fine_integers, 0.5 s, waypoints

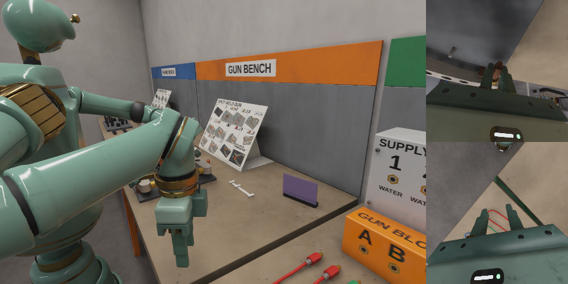R 271 -450 981, 0 0 -100, 56 83 0, 39. L 373 3 898, -53 0 -85, 0 -100 0, 17. Base. Camera 167 -782 1287, 44 84 -30, 88 -48 -6
27106,-45009,98133,9124,30061,6,3875,37349,286,89765,30196,-7,-8668,1687,0,0,0

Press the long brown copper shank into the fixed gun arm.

27086,-44993,98147,9117,30059,0,3875,36333,387,89752,30194,-4,-8676,0,-1,-13,1
